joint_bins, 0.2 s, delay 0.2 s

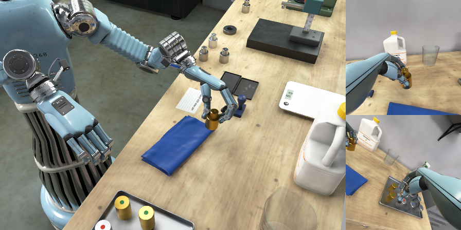R joints 98 37 -68 108 -122 69 -115, 515 141 214, 0 0 -100, 84 55 0, 30, tips 16 66 127, 25 112 127, 6 113 127, -11 113 122, -27 116 106. L joints -1 41 39 127 32 -81 61, 450 494 139, 47 -32 -82, -60 -80 -3, 32, tips 16 -66 127, 26 -116 128, 7 -114 127, -11 -109 123, -28 -111 106. Torso joints 404. Camera 1033 177 825, -66 22 -72, 32 95 -1

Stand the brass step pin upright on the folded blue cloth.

128 128 128 128 128 128 128 71 128 128 128 128 128 128 128 128 128 128 128 128 128 128 128 116 125 132 136 155 135 109 41 128 128 128 128 128 128 128 128 128 128 128 128 128 128 128 128
